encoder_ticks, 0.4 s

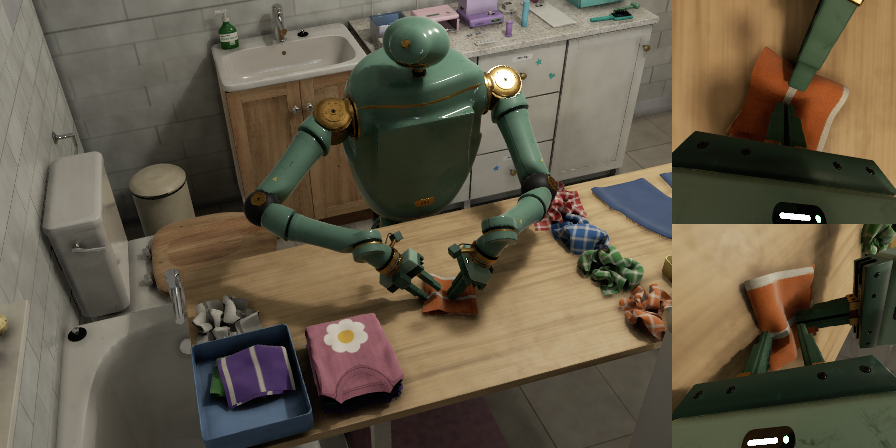R joints 71 54 -77 110 99 -48 -102, 512 -120 31, 23 68 -70, 23 66 72, 36. L joints 65 5 -53 76 98 -103 -14, 531 -66 21, -9 -49 -87, -99 17 0, 3. Torso joints 239. Base. Camera 1690 -587 1243, -77 16 -62, 26 96 -7
2852,2665,1177,3299,3174,1504,883,36,2792,2104,1441,2910,3168,874,1891,3,239,0,0,2048

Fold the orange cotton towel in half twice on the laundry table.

2876,2663,1163,3304,3170,1457,928,36,2792,2104,1441,2911,3168,874,1891,6,239,0,0,2048
